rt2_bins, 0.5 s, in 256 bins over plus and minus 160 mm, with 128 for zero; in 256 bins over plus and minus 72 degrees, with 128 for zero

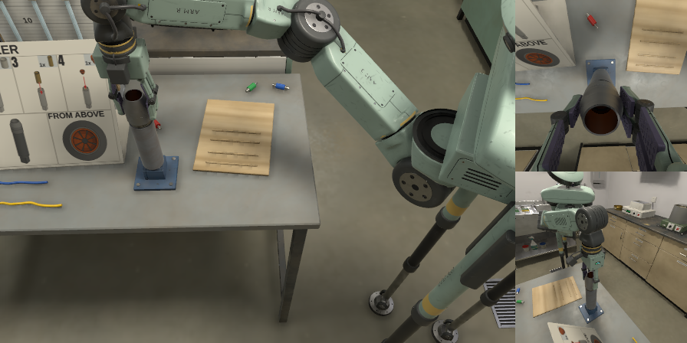R 808 138 235, -1 0 -100, -91 -42 0, 53. Base. Camera 327 598 859, 24 -54 -81, -90 -43 1

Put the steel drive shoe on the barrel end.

0 128 129 127 128 128 39 113 128 128 128
